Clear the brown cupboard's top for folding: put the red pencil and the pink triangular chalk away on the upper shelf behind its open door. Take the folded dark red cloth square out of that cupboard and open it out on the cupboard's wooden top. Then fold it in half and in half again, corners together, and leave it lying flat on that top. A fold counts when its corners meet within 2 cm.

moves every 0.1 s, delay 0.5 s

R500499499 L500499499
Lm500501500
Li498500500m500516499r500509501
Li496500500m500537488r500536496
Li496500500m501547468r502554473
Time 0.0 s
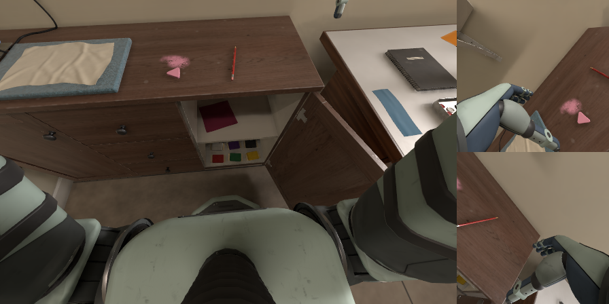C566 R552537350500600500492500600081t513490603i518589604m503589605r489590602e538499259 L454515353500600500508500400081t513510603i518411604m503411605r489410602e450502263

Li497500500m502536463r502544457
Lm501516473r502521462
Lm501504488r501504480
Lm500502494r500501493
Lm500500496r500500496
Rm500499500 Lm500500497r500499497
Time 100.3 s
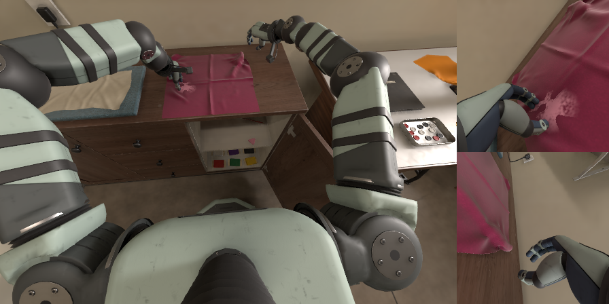C566 R528597418493584553426460554027t512519604i520559605m505560605r492534555e564553312 L451609375501600500509500400032t513483604i520439605m505438605r492466555e419537294

R489507499502502502500
R492508496
R491507494
R490506494
R490506494 Lt500500499m501500500
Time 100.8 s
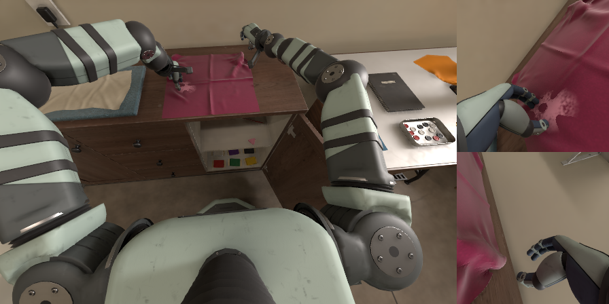C566 R521599425495575566447442562034t512516604i520563605m505563605r492534555e560558314 L451609375501600500509500400032t513483604i520439605m505438605r492466555e419537294

R492506495
R493506496 Lm500501500
R495505496
R497503497 Lm499500500
R498501498t501499500
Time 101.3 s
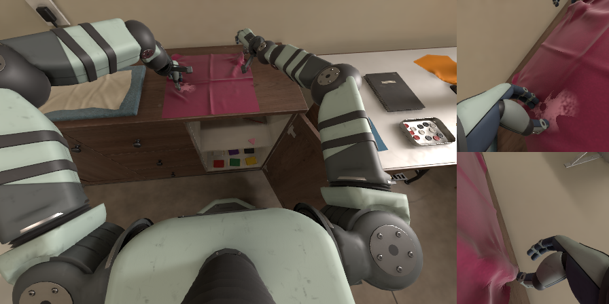C566 R516603424494574567447441561034t512516604i520563605m505563605r492534555e558560314 L451608375501600500509500400032t513482605i520438605m505438606r492466555e419537294

R499501498
Li500501500
hold
Rt502497501 Lt500500501m500500501
Rt503497501
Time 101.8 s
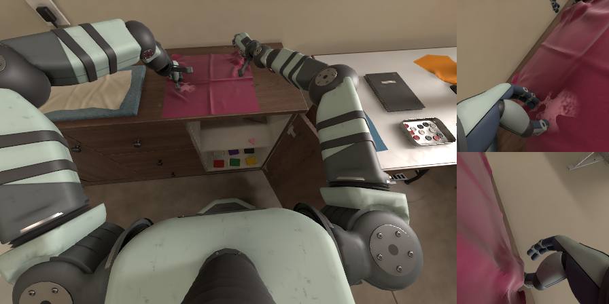C566 R513605423494574567447441561034t511517604i520563605m505563605r492534555e557561314 L451608375501600500509500400032t513483604i520438605m505438605r492466555e419537294

R501500501t503496501
R503501502 Lt500501500
R504502504500501500500t502496500 Lm501500500
R506502505t501496500
R507501506t500495500
R508501506
R508501506t499494501 Lt499501500
R508501505
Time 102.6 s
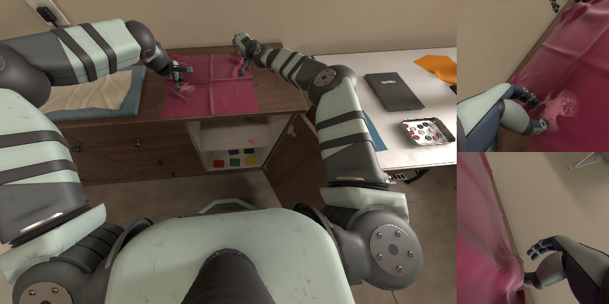C566 R514605423494574566447441561034t513517605i520563605m505563605r492534555e557561315 L451608375501600500509500400031t513482605i520439605m505438606r492466555e419537294

R507501505
R507502505t499495500 Lm499499500
R505502504t498495500
R504501502
hold
